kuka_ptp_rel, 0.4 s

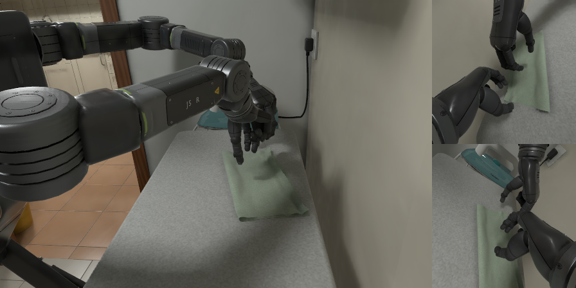R joints 81 10 -83 70 85 -54 -13, 540 96 944, 2 1 -100, 35 94 2, 44, tips 15 17 124, 23 76 125, 6 76 126, -10 40 66, -21 39 60. L joints 89 50 -97 88 95 -42 -11, 562 205 945, 4 -2 -100, -70 72 -4, 46, tips 15 -16 125, 24 -77 125, 6 -77 126, -10 -40 66, -21 -39 60. Torso joints 315. Camera 575 -519 1254, -15 90 -42, 99 13 -7

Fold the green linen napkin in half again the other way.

R: PTP_REL {A1 -1.36, A2 -8.66, A3 2.70, A4 -9.40, A5 7.02, A6 -5.81, A7 -18.50}
R: GRIP(44.0)
L: PTP_REL {A1 -4.64, A2 -4.69, A3 7.09, A4 -12.58, A5 14.32, A6 -10.45, A7 -28.94}
L: GRIP(45.9)
